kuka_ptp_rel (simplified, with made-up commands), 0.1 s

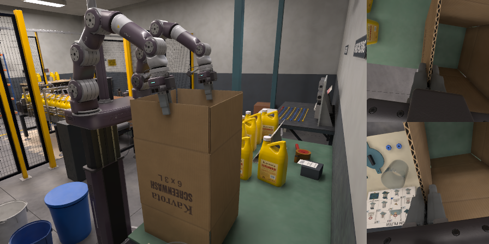R joints -5 17 15 88 -1 49 2, 516 -156 623, 18 0 -98, -5 100 -1, 8. L joints 0 17 16 89 3 47 -3, 519 177 618, 20 -4 -98, -3 -100 3, 9. Torso joints 980. Base. Camera 989 -751 806, -54 79 -29, 83 56 -3

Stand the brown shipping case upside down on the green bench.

R: PTP_REL {A1 -0.01, A2 0.05, A3 -0.02, A4 -0.05, A5 0.00, A6 0.03, A7 0.00}
R: GRIP(24.0)
L: GRIP(29.1)
